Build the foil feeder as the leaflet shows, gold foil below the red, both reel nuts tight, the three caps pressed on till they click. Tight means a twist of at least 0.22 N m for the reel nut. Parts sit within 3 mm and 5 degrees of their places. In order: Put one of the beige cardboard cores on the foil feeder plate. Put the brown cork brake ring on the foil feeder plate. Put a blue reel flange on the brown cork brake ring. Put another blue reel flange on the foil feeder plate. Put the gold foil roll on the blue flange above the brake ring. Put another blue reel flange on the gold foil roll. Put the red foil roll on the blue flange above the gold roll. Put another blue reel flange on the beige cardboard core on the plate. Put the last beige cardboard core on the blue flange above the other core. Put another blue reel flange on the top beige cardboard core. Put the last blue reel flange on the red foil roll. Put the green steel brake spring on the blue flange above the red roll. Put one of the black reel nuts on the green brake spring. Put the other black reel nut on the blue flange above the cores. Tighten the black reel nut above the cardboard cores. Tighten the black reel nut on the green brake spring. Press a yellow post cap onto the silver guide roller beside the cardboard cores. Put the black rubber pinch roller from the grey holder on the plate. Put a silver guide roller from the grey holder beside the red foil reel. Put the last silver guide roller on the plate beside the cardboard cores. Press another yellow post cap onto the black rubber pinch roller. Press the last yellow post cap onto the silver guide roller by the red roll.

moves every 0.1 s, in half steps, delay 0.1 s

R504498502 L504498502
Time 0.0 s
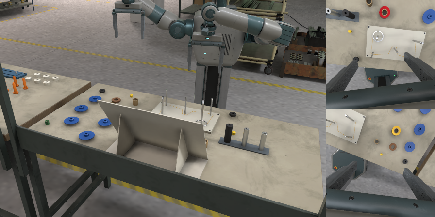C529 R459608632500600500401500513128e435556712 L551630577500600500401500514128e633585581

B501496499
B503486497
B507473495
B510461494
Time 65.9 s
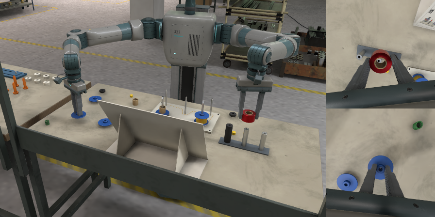C529 R403685567500600500430500572023e386616651 L592656514501600500400501504054e643597582

R632460525
R633462526e520484464 Le493502497
R631462526
R633462526
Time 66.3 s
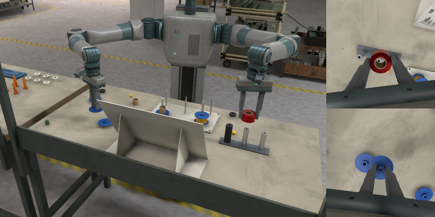C529 R425678571499600499430500572023e388614648 L592656514501600500400501504054e643597582

R631462526
R632462525
R631462526
R631462526
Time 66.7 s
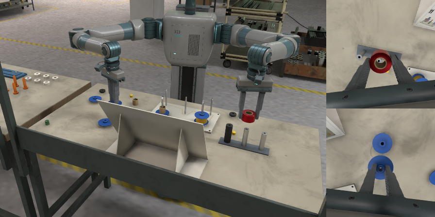C529 R447672575500600500430500572023e393612640 L592656514501600500400501504054e643597582

R631462526e555476433
R632462527
R631462526
R631462526
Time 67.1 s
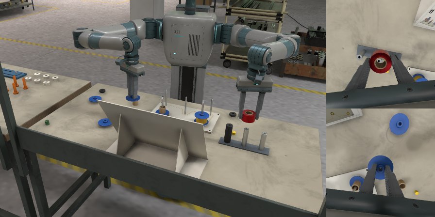C529 R469666578500600500430500572023e402608629 L592656514501600500400501504054e643597582

R628464525
R623468525
R608482523
R587500519
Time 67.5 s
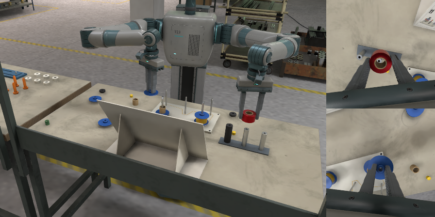C529 R492660582500600500430500572023e415604616 L592656514500600500400500504054e643597582

R555512513
R527516507
R508512505
hold
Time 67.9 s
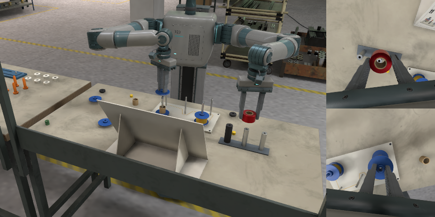C529 R504661584500600500430500572023e423604611 L592656514500600500400500504054e643597582

hold
hold
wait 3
R497498502
hold
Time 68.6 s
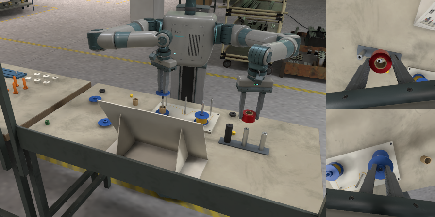C529 R504662584500600500430500572023e423604610 L592656514500600500400500504054e643597582

R497500502
hold
hold
hold
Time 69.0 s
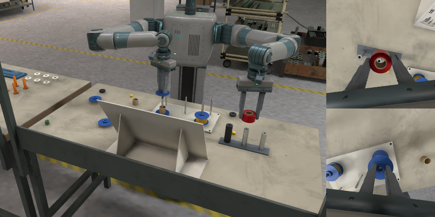C529 R503662584500600500430500572023e423605611 L592656514500600500400500504054e643597582

R499500503 L492496510
R499504503 L485496521
R499514503 L466494544
R498522504e500508500 L447492567
R498530504 L431492587
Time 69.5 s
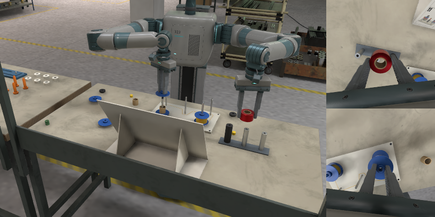C529 R503663584500600500430500572023e423605611 L590656517501600500400501504054e644597582

R497532502 L421490600
R498534501 L417490605
R498536501 L414490609
R499538503 L414492609
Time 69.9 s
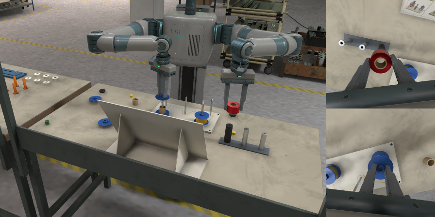C529 R503669584500600500430500572023e423608611 L577655532501600499400501504054e645597583

R499536503 L414492609e468490487
R499536503 L414492609e463486485
R499536503 L417494605e457486484
R499536503 L429508591e459498483
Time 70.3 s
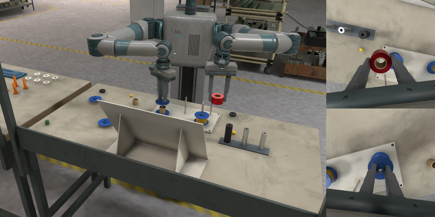C529 R503675584500600500430500572023e423612611 L563654550501600499400501504054e642595581

R499530503 L443520572e465506484
R498522501 L463524546e477512489
R498514501 L481522526e486514492
R499506503 L493514511e495512496
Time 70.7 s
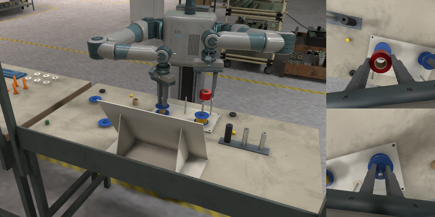C529 R503681584500600500430500572023e423615611 L553656563501600500400501504054e636594579

R499502503500502500517 Le499506498
R499502503500508500500
R498498501500512500500
R499486503500510500500
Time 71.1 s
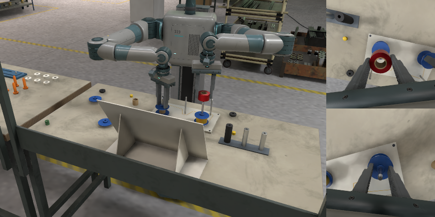C529 R503682584500600500431500573040e423616611 L552659564500600500400500504054e635595578

R499474503
R499446503
R499420503
R495404508
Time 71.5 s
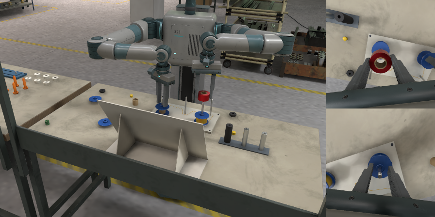C529 R503678584500600500435500576040e422614611 L552658564500600500400500504054e635595578

R484410517
R463442535500498500500
R441482553500494500500
R423520566500492500500
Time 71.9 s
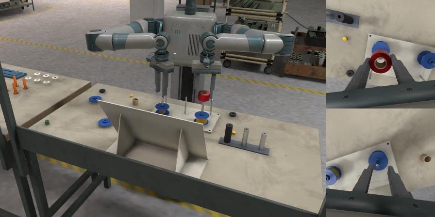C529 R501664587500600500434500575040e420605613 L552658564500600500400500504054e635595578

R414542574500492500516
R410552579500492500500e411536580
R409556581501492502500e412532587
R409556581501492502500
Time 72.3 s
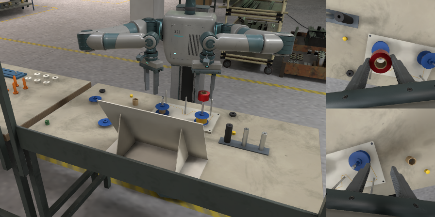C529 R487669598501600499431501572056e406610624 L552658564500600500400500504054e635595578

R413558579503492501500
R421558570
R435556559500496500500
R459544539500496500500
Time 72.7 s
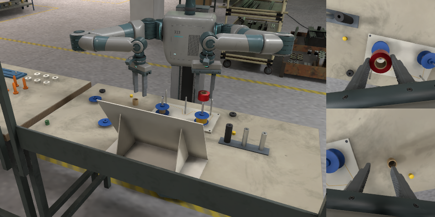C529 R471679611500600500428500569056e392615641 L552658564500600500400500504054e635595579

R477530524
R490516511
hold
hold
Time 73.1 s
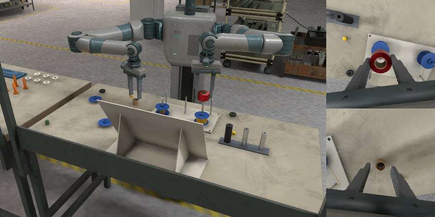C529 R466686616501600500426501568056e387619649 L551658564501600500400501504054e635595579

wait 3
R503498501
R505498501 L504498502
hold
hold
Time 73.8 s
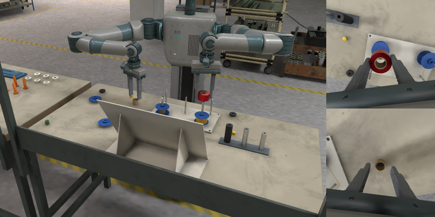C529 R466686616501600500427500568056e387619649 L552658564501600500400501504054e635595579

L503498501
hold
hold
R501502502 L501506502
R500508500 L502516503
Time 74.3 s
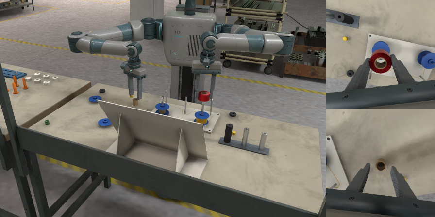C529 R466686616501600500427500568056e387619649 L552658564501600500400500504054e635596579

R500522500 L502542503
R500536500 L502566503
R501544502 L501584502
R501540502 L501584502e500544496
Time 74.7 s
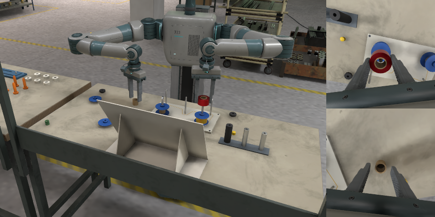C529 R466691616501600500427500568056e387622649 L552667565501600500400501504054e636599578

R501528502e504514500 L501572502
R501514502500502500471e505504497 L502554503
R501506502500506500500 L502532503
R501502502500512500500 L502520503
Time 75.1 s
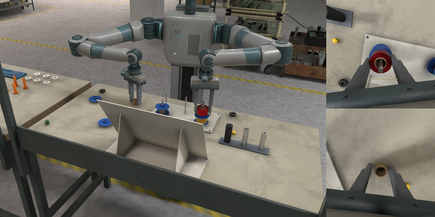C529 R466695616500600500427500568033e388624649 L552679564501600500400501504054e636605577

R501500502500510500493
L500502500500500500517
L500500500500494500500
R501498502 L501496502500488500500
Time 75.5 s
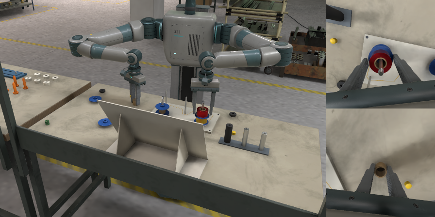C529 R466696616500600500430500572031e388625649 L552680565500600500400500504071e636607577

R503490501 L501486502
R506480499 L501474502
R517458490 L501446502
R532438476 L504418502
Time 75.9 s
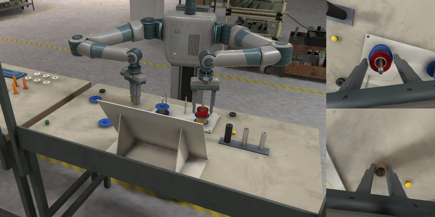C529 R466694616501600500430500572031e388624649 L552678564500600500400500499071e636606578

R552426459 L511394503
R572422444 L524388501
R582424435e577454399 L553406498500502500500
R588424430 L580434496
